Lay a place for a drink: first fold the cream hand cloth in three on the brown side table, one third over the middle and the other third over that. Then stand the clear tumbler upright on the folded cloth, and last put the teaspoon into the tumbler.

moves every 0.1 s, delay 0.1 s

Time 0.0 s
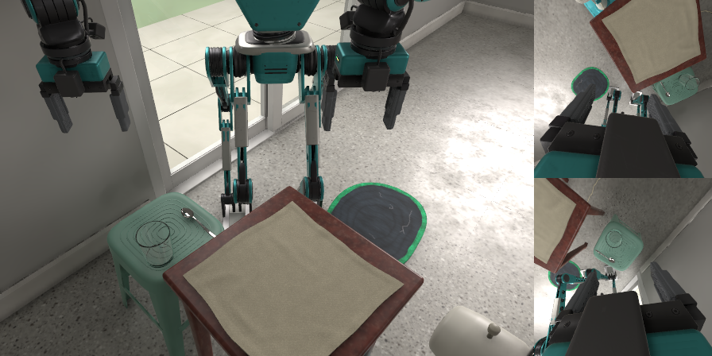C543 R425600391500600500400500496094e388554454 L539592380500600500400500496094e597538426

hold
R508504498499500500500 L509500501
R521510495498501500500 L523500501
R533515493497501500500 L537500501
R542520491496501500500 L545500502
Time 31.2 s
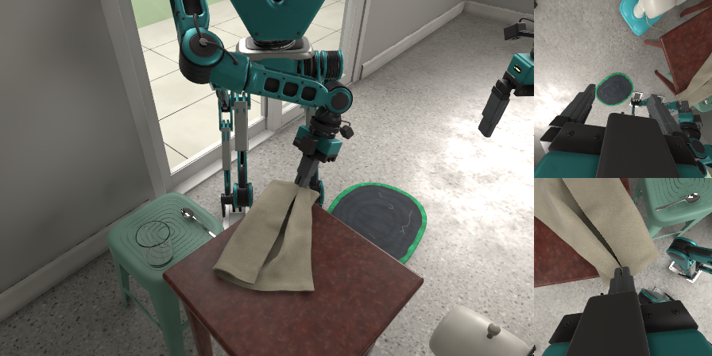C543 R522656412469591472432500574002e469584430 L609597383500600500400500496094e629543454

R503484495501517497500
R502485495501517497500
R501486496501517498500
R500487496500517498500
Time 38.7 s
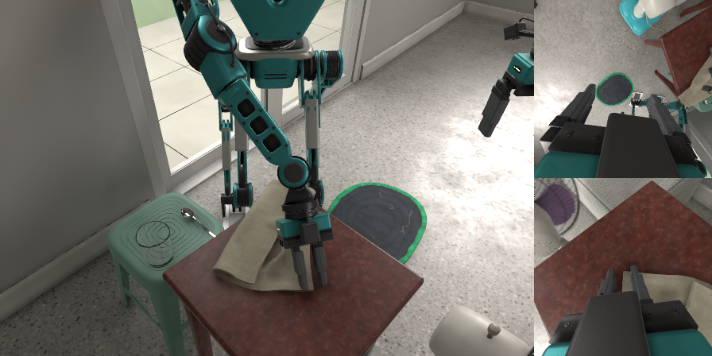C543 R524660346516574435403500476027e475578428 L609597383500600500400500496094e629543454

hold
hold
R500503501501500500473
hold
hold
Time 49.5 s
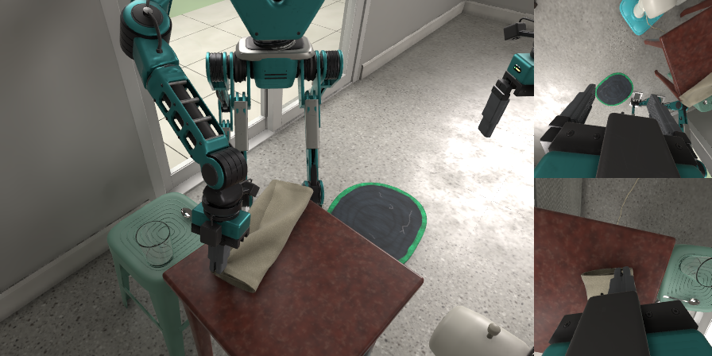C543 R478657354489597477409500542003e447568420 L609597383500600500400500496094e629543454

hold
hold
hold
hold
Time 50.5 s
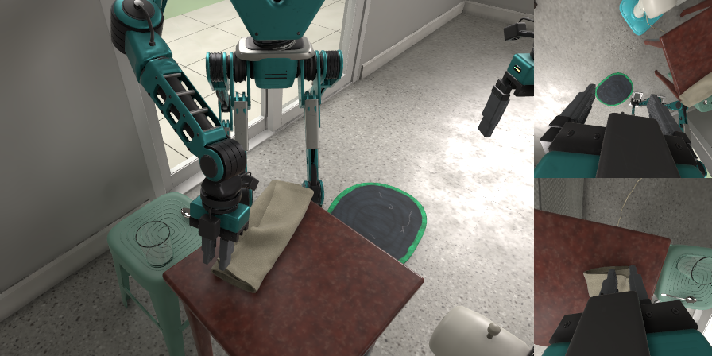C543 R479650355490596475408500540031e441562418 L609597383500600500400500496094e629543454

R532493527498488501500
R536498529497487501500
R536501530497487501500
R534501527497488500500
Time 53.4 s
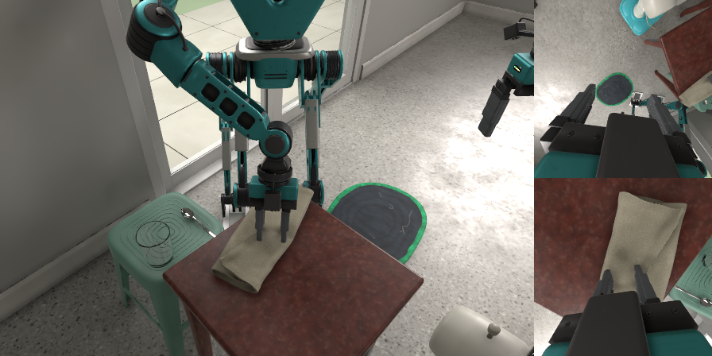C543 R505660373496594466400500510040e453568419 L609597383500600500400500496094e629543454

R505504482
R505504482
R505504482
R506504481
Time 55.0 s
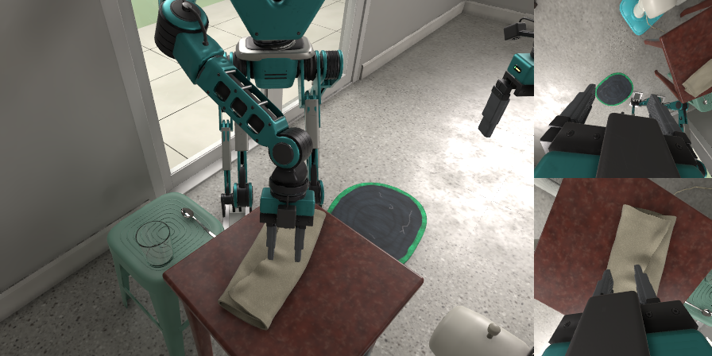C543 R510651356497594466401500510040e463567420 L609597383500600500400500496094e629543454

R468501513503515497540
R455500518504521496540
R450500521505525495540
R448501522505526495540
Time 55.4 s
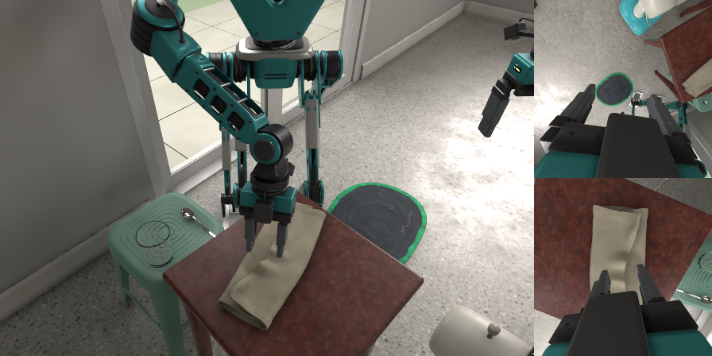C543 R498651361494595470404503529054e450564418 L609597383500600500400500496094e629543454

R447501523505526495500
R448500523506526495500
R448501522506526495500
R448504522505526496500
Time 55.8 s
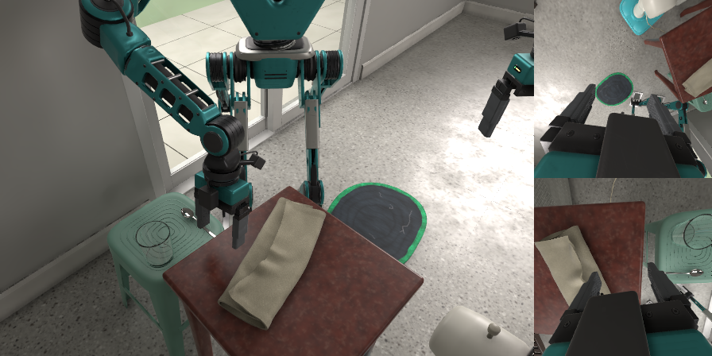C543 R473651373492598482427507568093e424561423 L609597383500600500400500496094e629543454

R449507523505526495500
R451513522506527495500
R453520521506527495500
R457526519505526495500
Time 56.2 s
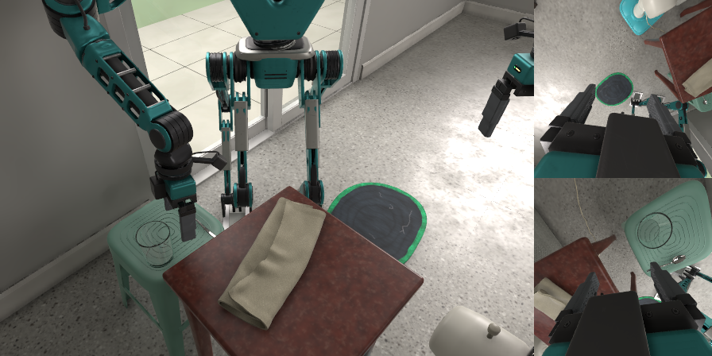C543 R451656382494600492460505592094e408563432 L609597383500600500400500496094e629543454

R461530517505524496500
R470526513504519497500
R480517509502513498500
R490508505501507499500
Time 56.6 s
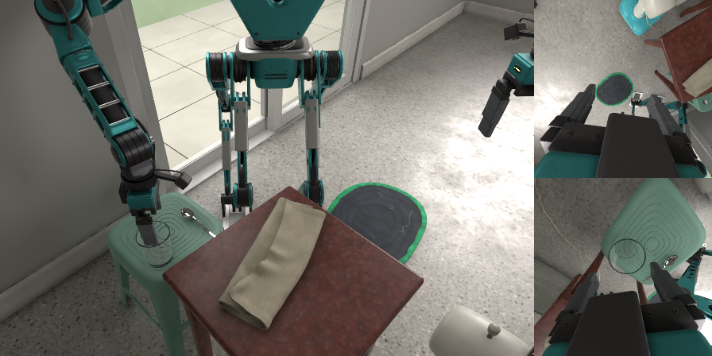C543 R437666389499600500490500599094e404567438 L609597383500600500400500496094e629543454

hold
hold
hold
hold
R500513500
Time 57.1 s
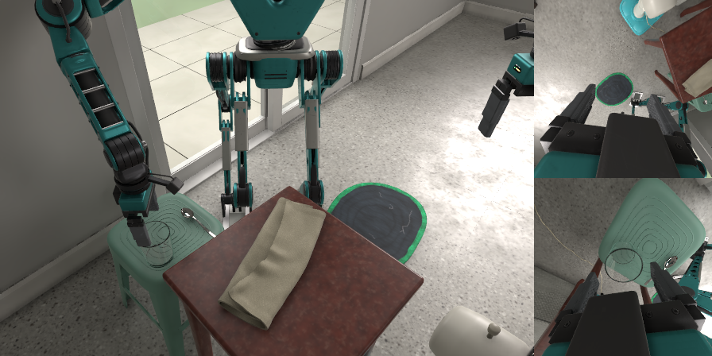C543 R434668390500600501496499600094e403568439 L609597383500600500400500496094e629543454

R500525500
R500530501
R500528500
R500528501
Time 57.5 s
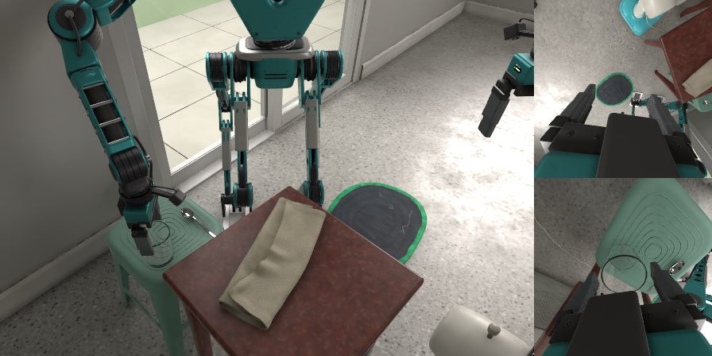C543 R434680390500600501496499600094e409575438 L609597383500600500400500496094e629543454

R500526501
R500516501
hold
hold
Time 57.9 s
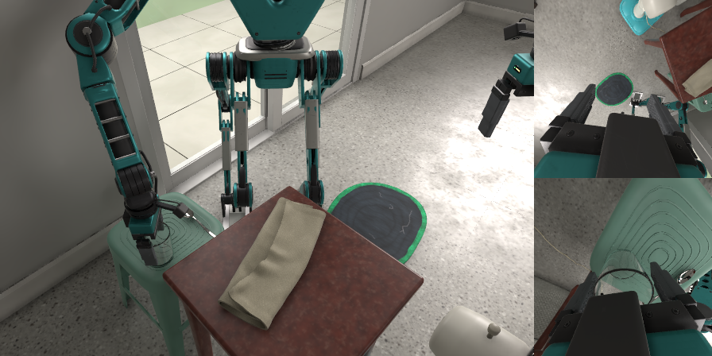C543 R434687391500600501496499600094e413580438 L609597383500600500400500496094e629543454

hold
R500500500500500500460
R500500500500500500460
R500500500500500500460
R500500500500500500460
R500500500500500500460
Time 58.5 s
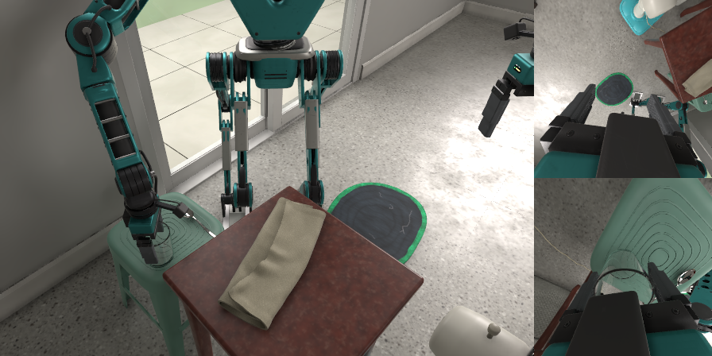C543 R434687391500600501496499600082e413580438 L609597383500600500400500496094e629543454

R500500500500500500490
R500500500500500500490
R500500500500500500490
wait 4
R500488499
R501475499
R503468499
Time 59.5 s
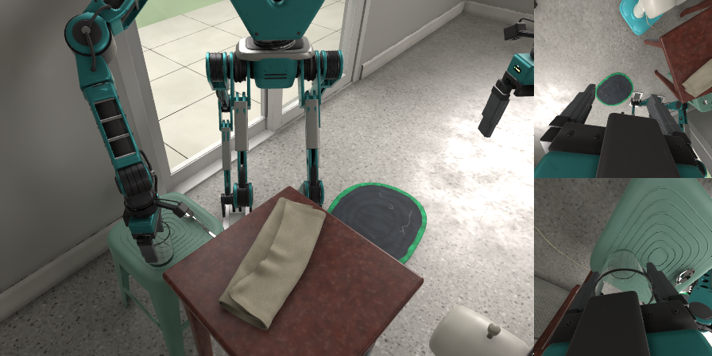C543 R434684390500600500496500600081e410576438 L609597383500600500400500496094e629543454

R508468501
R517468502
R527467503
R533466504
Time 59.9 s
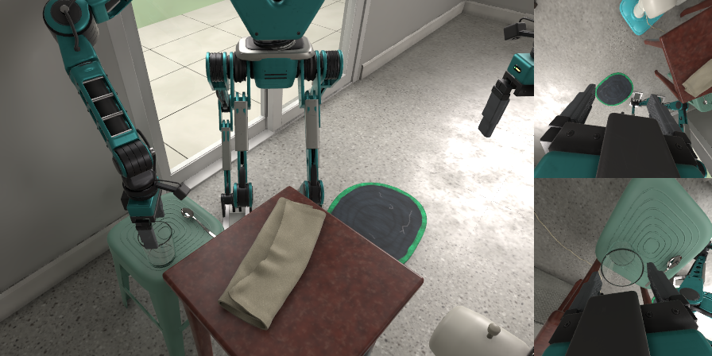C543 R440670391500600500496500600083e405568437 L609597383500600500400500496094e629543454

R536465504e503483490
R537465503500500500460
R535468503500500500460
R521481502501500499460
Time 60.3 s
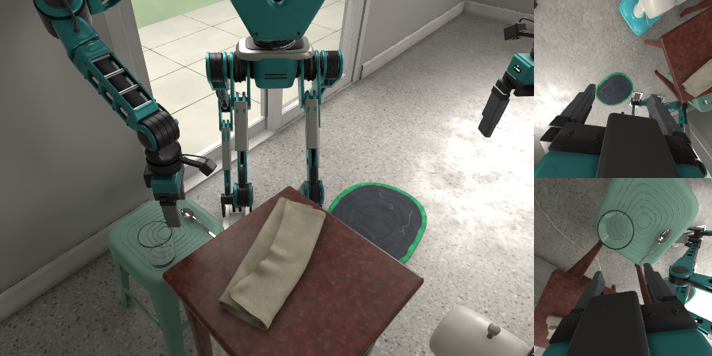C543 R455654392500600500496500600065e407562433 L609597383500600500400500496094e629543454

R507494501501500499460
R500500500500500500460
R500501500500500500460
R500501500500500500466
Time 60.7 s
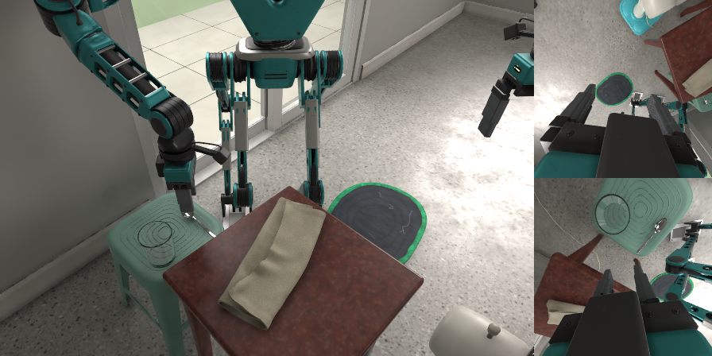C543 R459651393500600500496500600029e408561433 L609597383500600500400500496094e629543454

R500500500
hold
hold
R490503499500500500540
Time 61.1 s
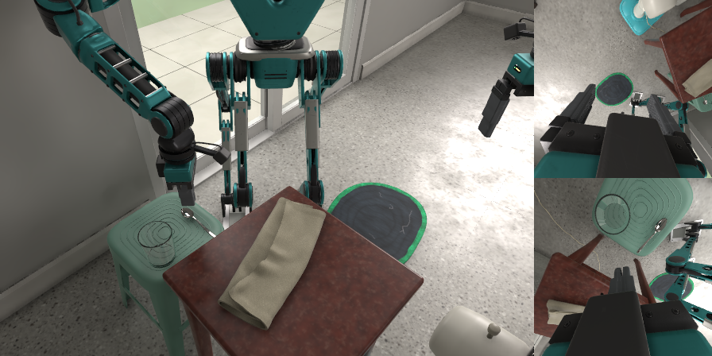C543 R459651393500600500496500600000e408561433 L609597383500600500400500496094e629543454

R479508498500500500540
R470518497500500500540
R466526496500500500540
R465530496500500500540
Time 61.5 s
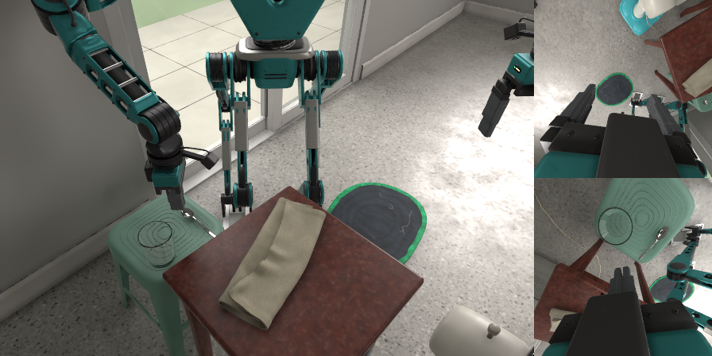C543 R451655392500600500496500600007e405562435 L609597383500600500400500496094e629543454

R467528496500500500540
R475521497499500500540
R484513498499500500540
R492506499500500500540
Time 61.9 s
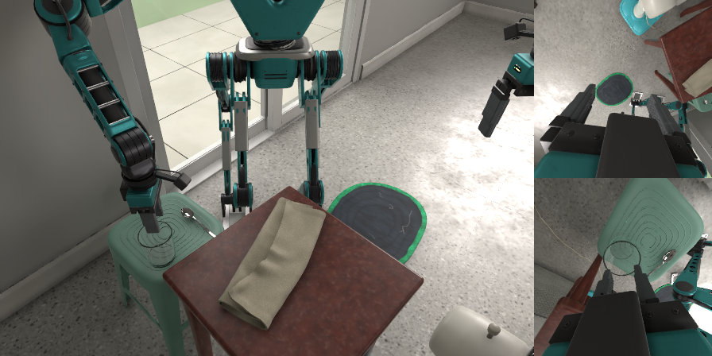C543 R437667390500600500496500600043e403567438 L609597383500600500400500496094e629543454

R497501499500500500540
R500500500500500500533
hold
hold
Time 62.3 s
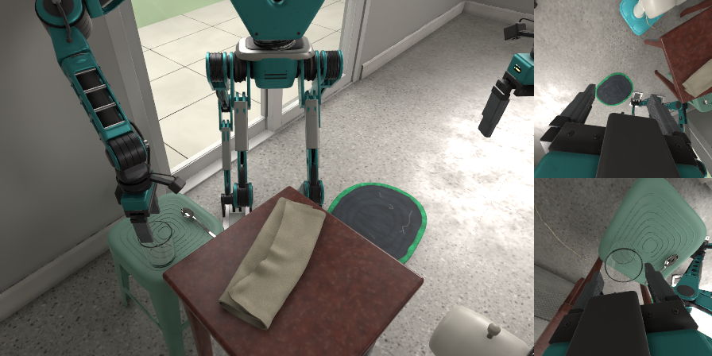C543 R435668390500600500496500600079e403568439 L609597383500600500400500496094e629543454

hold
hold
R500512500
R500524500
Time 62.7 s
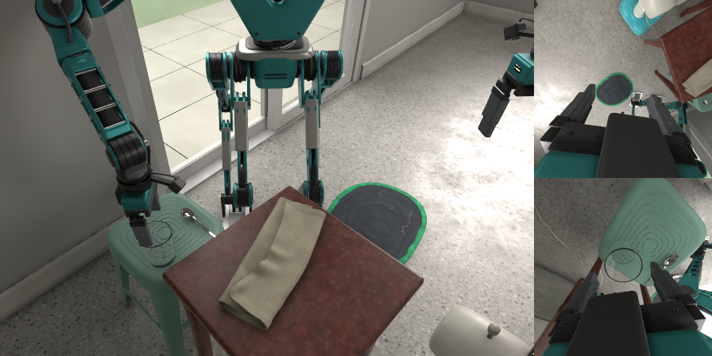C543 R435669390500600500496500600094e404569439 L609597383500600500400500496094e629543454

R501529501
R501528500
R501528500
R501525500
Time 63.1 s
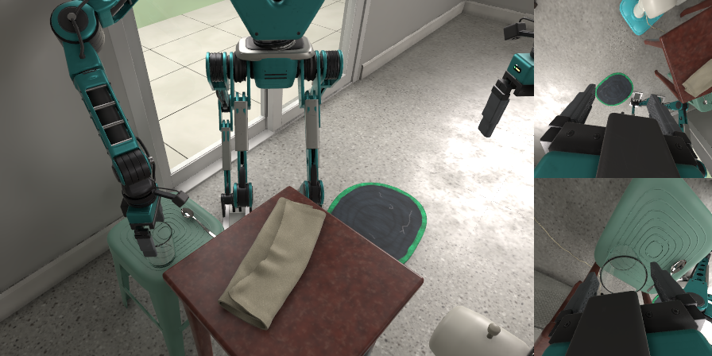C543 R435681390500600500496500600094e411577438 L609597383500600500400500496094e629543454

R500515500
hold
R500500500
hold
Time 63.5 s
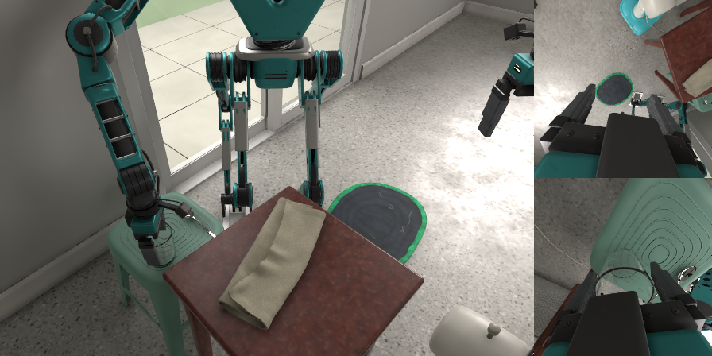C543 R436687390500600500496500600094e413580438 L609597383500600500400500496094e629543454

R500500500500500501460
R500500500500500501460
R500500500500500500460
R500500500500500500460
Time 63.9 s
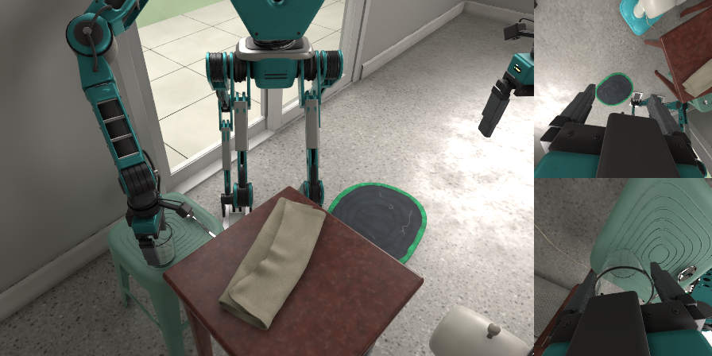C543 R436687390500600500496500600093e414580437 L609597383500600500400500496094e629543454

R500500500500500500460
R500500500500500500490
R500500500500500500490
R500500500500500500490
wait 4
R500488500
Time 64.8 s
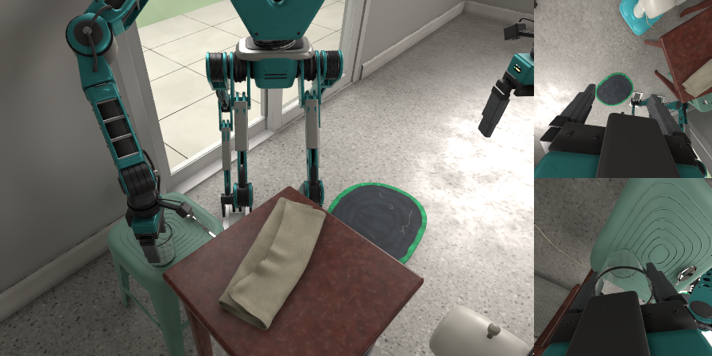C543 R436687390500600500496500600081e414580438 L609597383500600500400500496094e629543454

R500475500
R503469499
R508469501
R517467502
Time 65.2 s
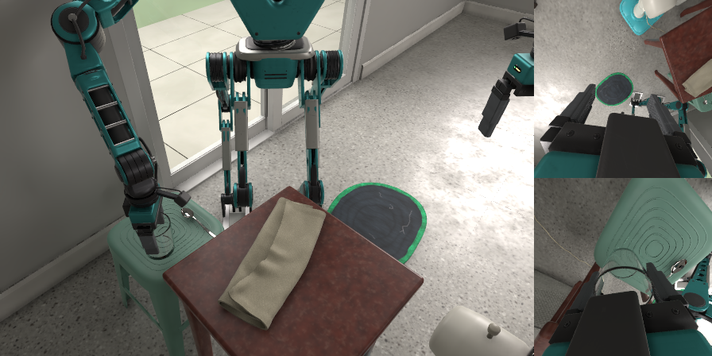C543 R437675391500600500496500600081e407572438 L609597383500600500400500496094e629543454

R526465502e495480494
R533464503
R535464504
R537464504
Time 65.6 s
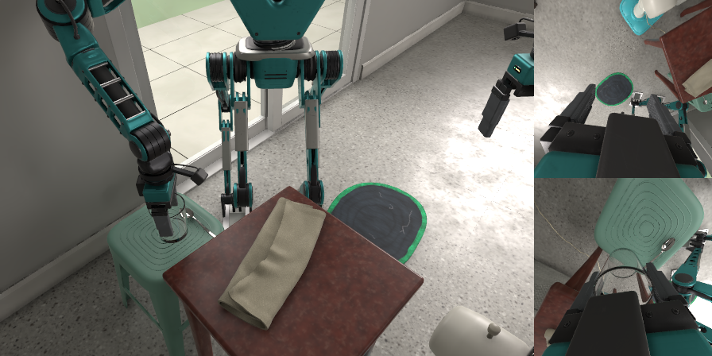C543 R450659392500600500496500600081e406565435 L609597383500600500400500496094e629543454

R538464503
R539466501
R540468499
R543474495
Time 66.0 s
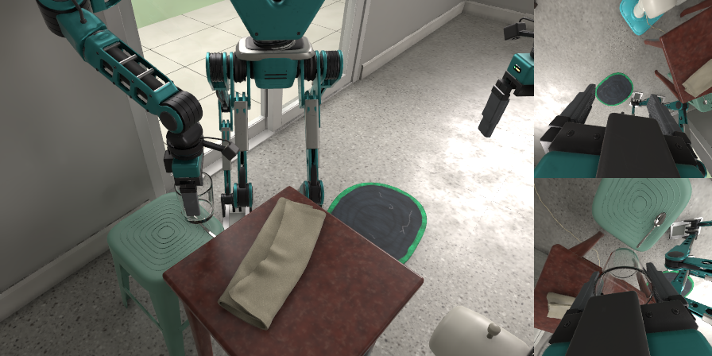C543 R468645392499600500496500600081e411560429 L609597383500600500400500496094e629543454

R545480490
R546487484
R547492481
R547496479
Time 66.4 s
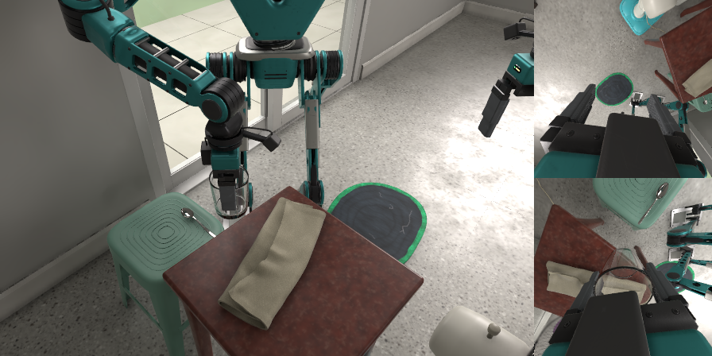C543 R485639387500600501496499600081e423560423 L609597383500600500400500496094e629543454

R546498478
R544499478
R541500480
R534500484
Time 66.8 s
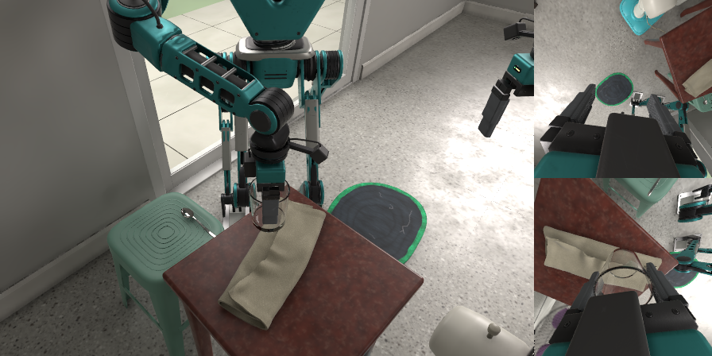C543 R507638377499600501496499600081e450562417 L609597383500600500400500496094e629543454

R525499487
R513499492
hold
hold
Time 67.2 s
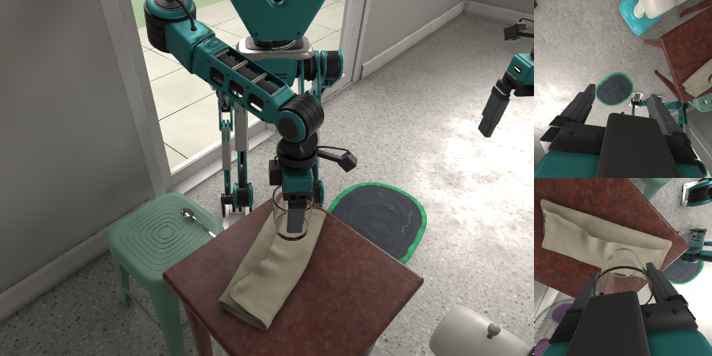C543 R514638373500600500496500600081e460563418 L609597383500600500400500496094e629543454

hold
hold
R500509500
R500518500
R500519500
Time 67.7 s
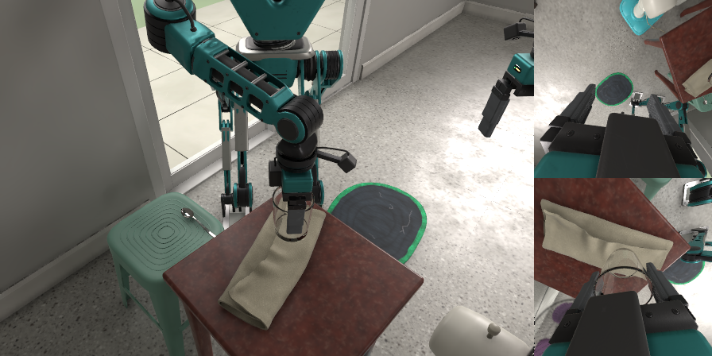C543 R514641373500600500496500600081e461565419 L609597383500600500400500496094e629543454

R500515499
R500512500
R500509500
R500504500
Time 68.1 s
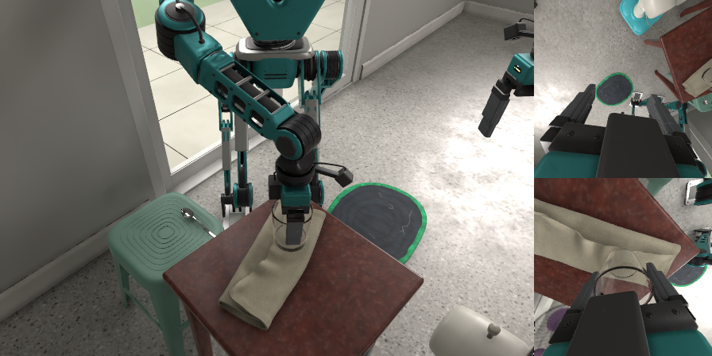C543 R514648373500600500496500600081e464568420 L609597383500600500400500496094e629543454

hold
hold
R500501500500500500513
hold
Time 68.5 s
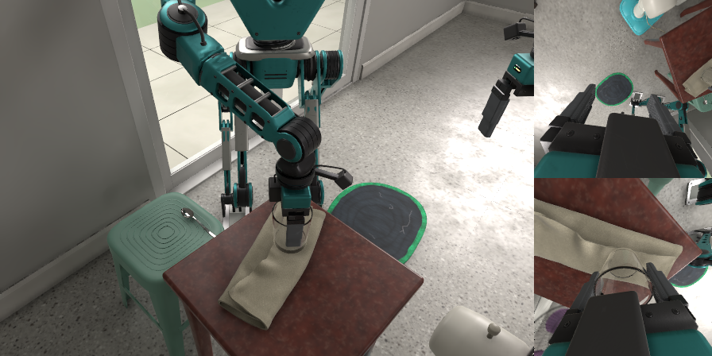C543 R514648373500600500496500600081e464568420 L609597383500600500400500496094e629543454

hold
hold
hold
hold
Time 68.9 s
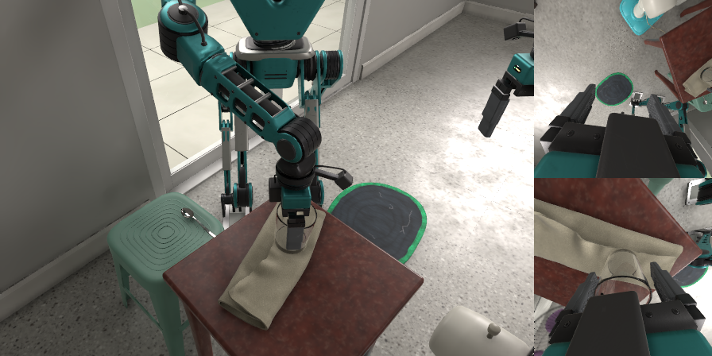C543 R514649373500600500496500600094e464568420 L609597383500600500400500496094e629543454

R500499500
R500489500
R500478500
R500471500
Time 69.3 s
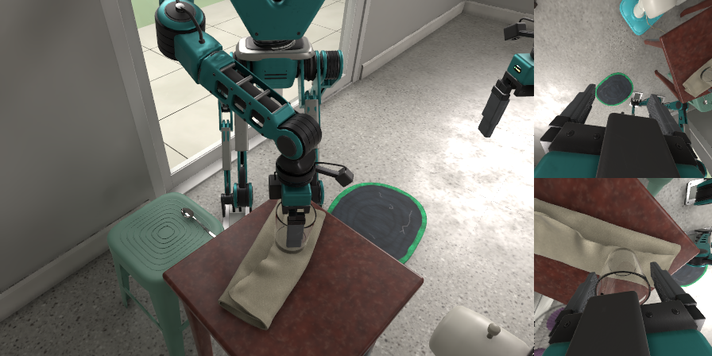C543 R514644373500600500496500600094e462566419 L609597383500600500400500496094e629543454

R500469500
R500468500
R500470500
R500482500
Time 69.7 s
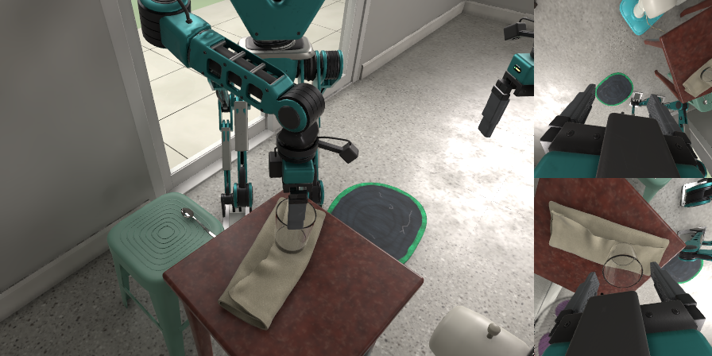C543 R514632373500600500496500600094e458560417 L609597383500600500400500496094e629543454

R500494500
hold
hold
R490500511499504499460
R480500524499508498460
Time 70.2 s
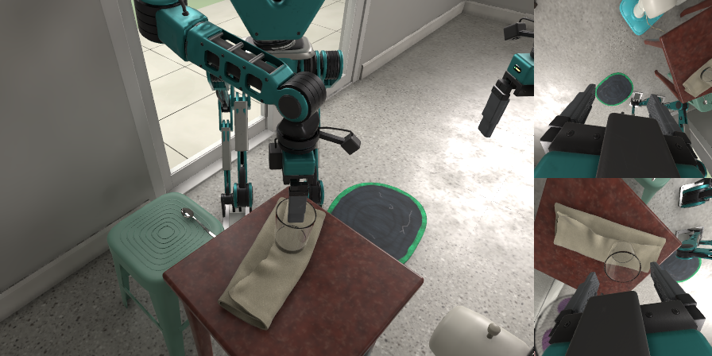C543 R514629373500600500497500600094e453558416 L609597383500600500400500496094e629543454

R471501532499511497460e450497502
R468504535499512496460e446496507
R466513534499513496460
R466522530500514496468
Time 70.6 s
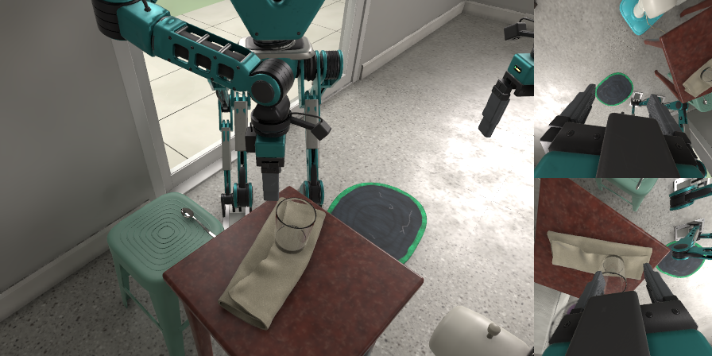C543 R501630387505600497513503599062e431557419 L609597383500600500400500496094e629543454

R468530524500514496500
R471536519499514497500
R473540516499513497500
R474541513499513497500
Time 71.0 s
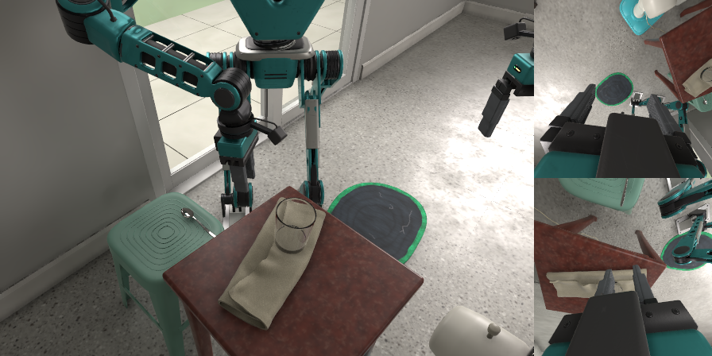C543 R488644397509599494534503594034e417564427 L609597383500600500400500496094e629543454

R474542512499513497500
R474542511499512497500
R474542512499512496500
R474542512499512496500
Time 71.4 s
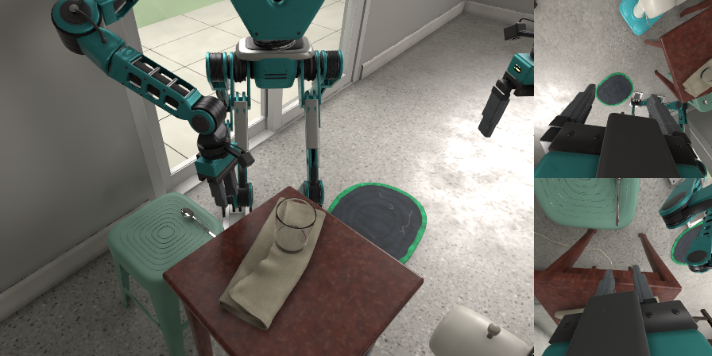C543 R476662402512599490552502586034e410573436 L609597383500600500400500496094e629543454

R475539511499512497500
R478535509499511498500
R484526507499508498500
R490515504499504499500e498504505
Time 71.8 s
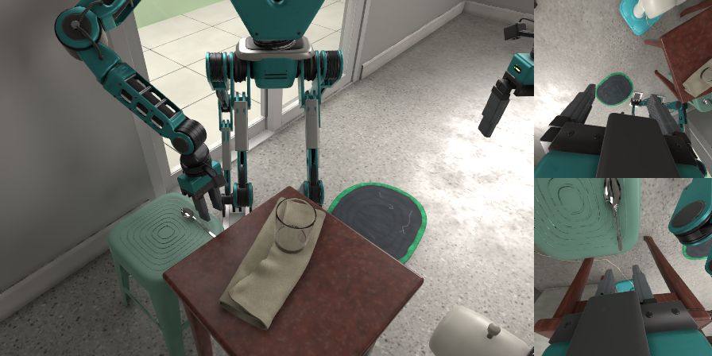C543 R467678407515598487565500576034e408579442 L609597383500600500400500496094e629543454

R495506502
R499501500500501500500
hold
hold
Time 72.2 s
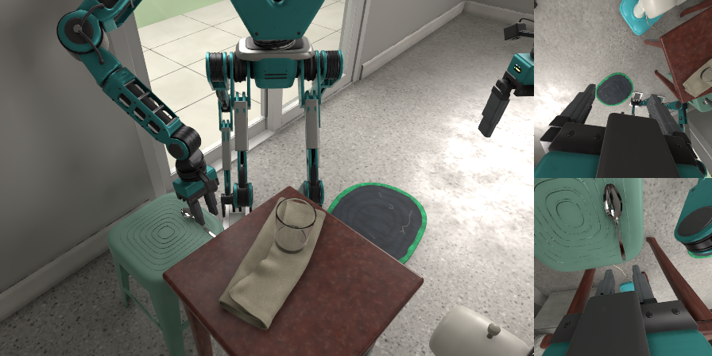C543 R464682408515598486568500573034e407580443 L609597383500600500400500496094e629543454

R500500500
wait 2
R503515499500500500496
R505530498
R504531499
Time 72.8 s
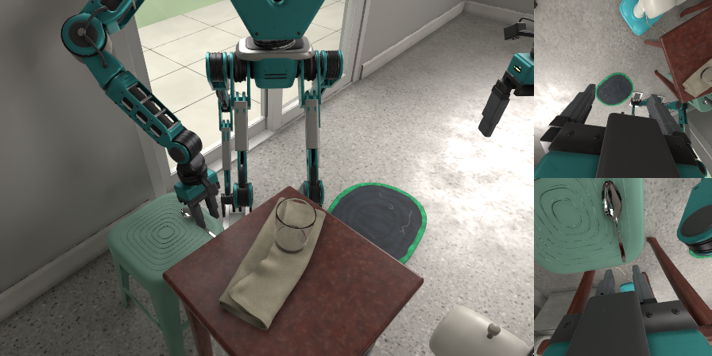C543 R465688407515598486568500573031e411584443 L609597383500600500400500496094e629543454

R502524499
R501519500
R501515500
R500509500
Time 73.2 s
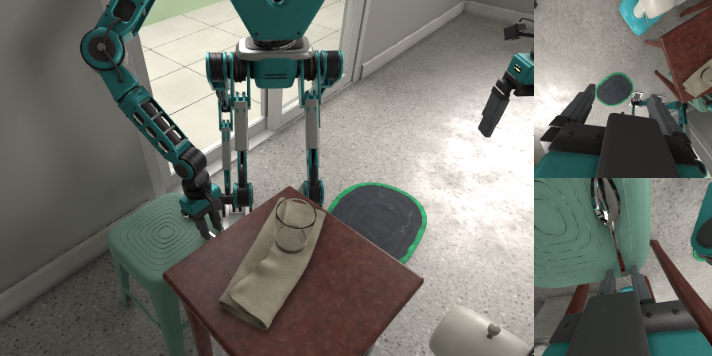C543 R466697407515598486568500573030e417589443 L609597383500600500400500496094e629543454

hold
hold
R500501500500500500470
hold
R500500500
